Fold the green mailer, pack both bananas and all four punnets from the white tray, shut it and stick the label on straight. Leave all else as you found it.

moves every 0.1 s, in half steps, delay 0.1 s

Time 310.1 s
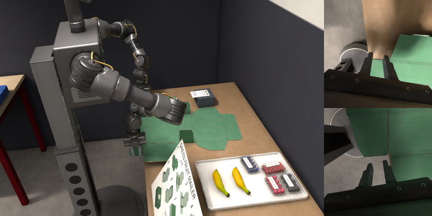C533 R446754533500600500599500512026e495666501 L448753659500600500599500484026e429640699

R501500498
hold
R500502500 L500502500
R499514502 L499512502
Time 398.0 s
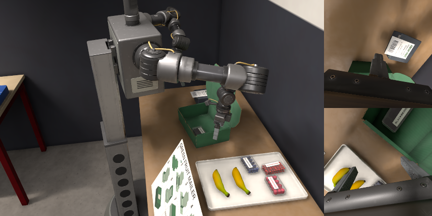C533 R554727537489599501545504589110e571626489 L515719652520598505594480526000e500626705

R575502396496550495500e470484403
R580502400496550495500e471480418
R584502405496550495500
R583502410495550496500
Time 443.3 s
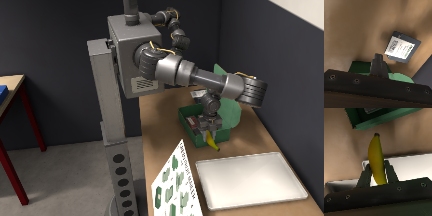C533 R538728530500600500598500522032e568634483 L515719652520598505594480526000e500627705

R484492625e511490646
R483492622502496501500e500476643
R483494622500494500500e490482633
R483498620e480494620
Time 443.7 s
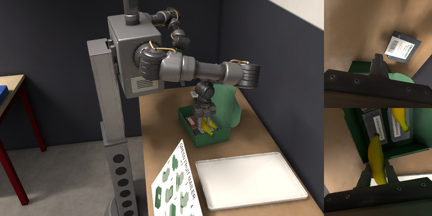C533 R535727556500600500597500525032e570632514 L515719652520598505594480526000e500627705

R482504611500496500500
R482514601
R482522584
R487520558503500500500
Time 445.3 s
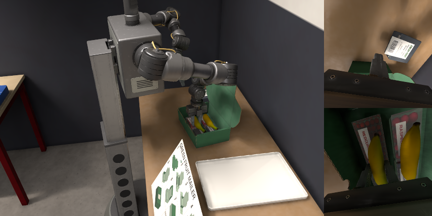C533 R529749587500600500596500528032e557648543 L515719652520598505594480526000e500627705

R500500500
hold
hold
R500500500500500500524 L514458488498500506500
R500496500 L528416476496500512500e544398471
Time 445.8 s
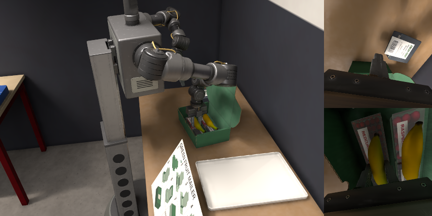C533 R529750587500600500596500528032e557649543 L516716652518598505595481527000e501624704

R500478500e500498500 L538394469496500515500e548376466
R501454496e514468501 L538394469496498515500e531388468
R503428482e525444494 L538394469496498515500e516398472
R507412470 L538396473496500515500e511388466
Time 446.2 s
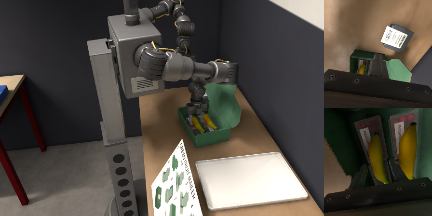C533 R529743587500600500596500528056e558646543 L523697646510599502596490528000e508606699

R518416453502500501500 L536398472496500515500e506394462
R531432436506500502500 L541400466496500515500e504414465
R542456417510500503500 L549408454495500516500e512434457
R550476410514500505500 L560418447496498515500
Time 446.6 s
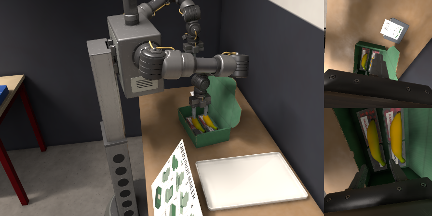C533 R534727576500600503596499528056e566633533 L531676640499600499596501528000e509585692

R552486407515500506500 L570436440500498500500
R552488407514500505500 L579452434505500484500
R550488407515500504500 L584468431508500476500
R550486410516500505500 L586480425506500475500
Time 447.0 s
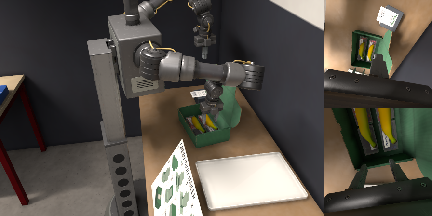C533 R545724557496599514596500528056e571629502 L546664627502600501596498528000e515575680

R556482415516500505500e470476353 L587490420506500475500e540488407
R564474425516500505500 L584496425507500478500
R574462445520498507500 L554498455505500484500
R580450467526496509500 L519500484
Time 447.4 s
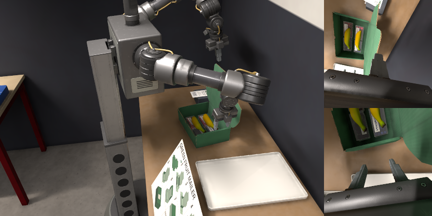C533 R560718539492596528596500529056e564623466 L565661611518598506594481528000e525573658

R582440487527494508500
R583436500525494506500
R578442513521496506500
R570454520515498506500
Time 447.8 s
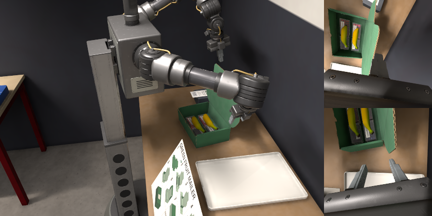C533 R575707538486589542595500532056e560619457 L564661612520598506594480528000e525573658

R544474518509498504500
Re507492510 L502500501
hold
hold
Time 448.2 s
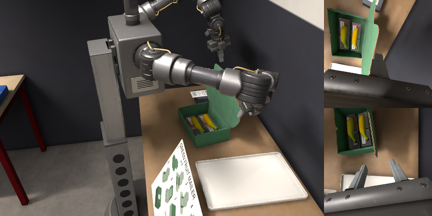C533 R583702540483586547594500534056e562617460 L565662611520598506594480528000e525573658

hold
hold
hold
L499500502
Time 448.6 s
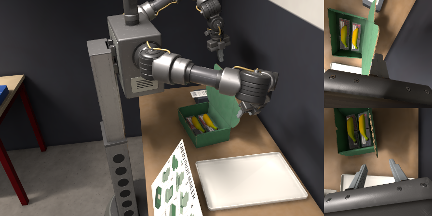C533 R582702540483587547594500533056e562617460 L565662611520598506594480528000e525573658

R500500500
L497498500
hold
hold
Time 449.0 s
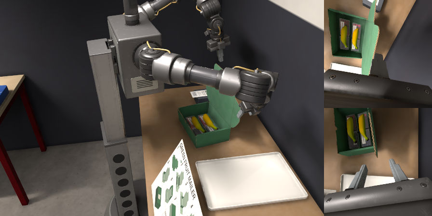C533 R582702540483587547594500533056e562617460 L564661612520598506594479528000e525573658

hold
L502514501
L502528504
L504536505500502500500
L502534504
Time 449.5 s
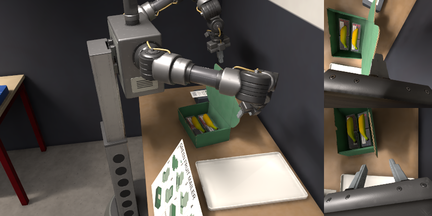C533 R582703540483587547594500533056e562617460 L565665612520598506594480528000e526576658

L494528501
L485520496
L479514494
L475510494
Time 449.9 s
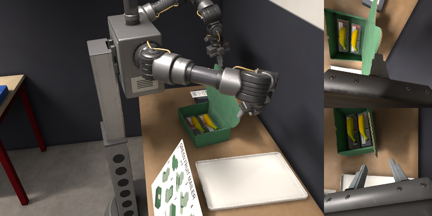C533 R582703540483587547594500533056e562617460 L563670612520598506594479527000e527579659

L468510493502500494500
L460512490504500485500
L456520489505500484500e504494481
L453528490504500488500e508498469
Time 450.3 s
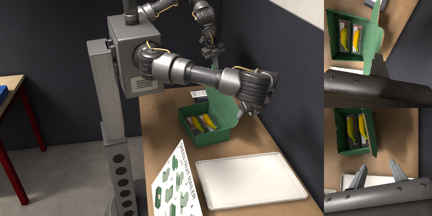C533 R582702540483587547594500533056e562617460 L558670610526596507593473527000e527578658

L456542489504500488500e512496451
L458554489504500488500e517506438
L466568492504500488500e525530436
L475572494504500491500e530552443
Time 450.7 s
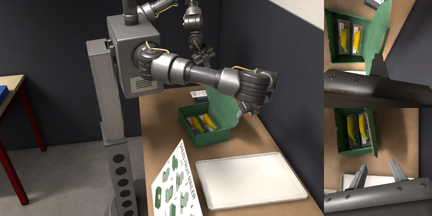C533 R582702540483587547594500533056e562617460 L548676607536593510589462526000e529576648

L482570497e527558458
L488564499e521554476
L497560500500500500500
L506560502
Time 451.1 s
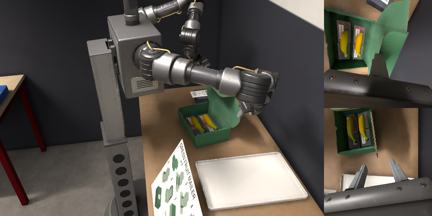C533 R582702540483587547594500533056e562617460 L544691606540591512587458525000e535589639

L514552505
L518542506
L520532507
L517526508
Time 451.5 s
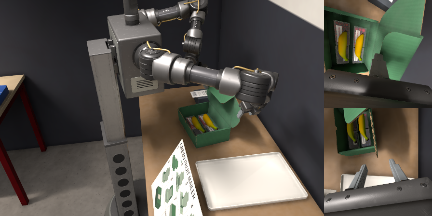C533 R582703540483587547594500533056e562617460 L546701607540591512587458525000e536598641

hold
L502506504
L500502503
L500502503500500500500
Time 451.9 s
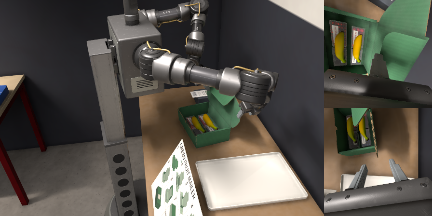C533 R582702540483587547594500533056e562617460 L548703607540591512587458525000e536600642

hold
hold
R496500502500502500460 L484476498
R492502501500502500460 L470452493
R493500500500502500460 L472436491
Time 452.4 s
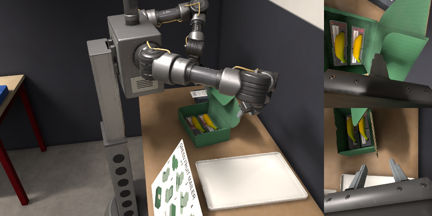C533 R582703540483587547594500533056e561617460 L547702607540591511587458525000e536598641

R496500499500500500460 L480434493e486432489
R500500500500500500464 L491438498
L496448499
L490458497
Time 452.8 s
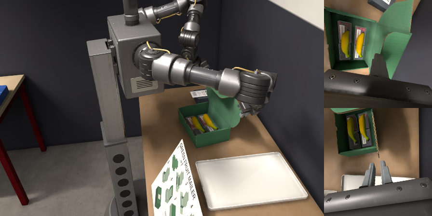C533 R581703540484587547595500532007e561617459 L543688606541591512587458525000e534585639

L483464500499500502500
L494462518494500515500
L509462542488502526500
L510472567481504526500
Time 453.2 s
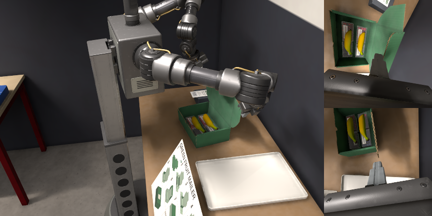C533 R581703540484586548595500532000e561617459 L541679608534593509590464526000e528577652

L500484587477504518500
R499498504 L487498598478504509500e424524668
L478510599478504503500e408538659
L482522597476506502500
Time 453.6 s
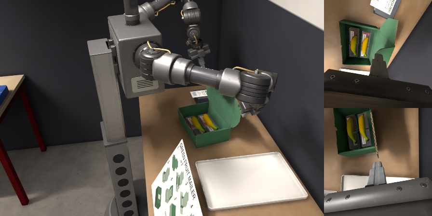C533 R581703541484587547595500532000e561617459 L541676623524597496594478527000e518579678

L496532592473506502500
L515548584470506507500
L528560573467508510500
L538566563464508511500
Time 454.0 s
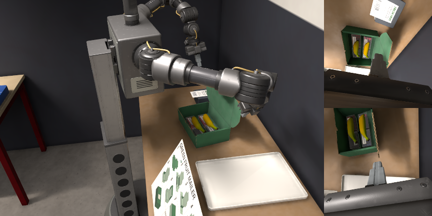C533 R581702540484587547595500532000e561617459 L540683642521595476595486527000e496594707

L539566554466508509500
L535566534475506506500e502550504
L529564512485504504500
L517540500
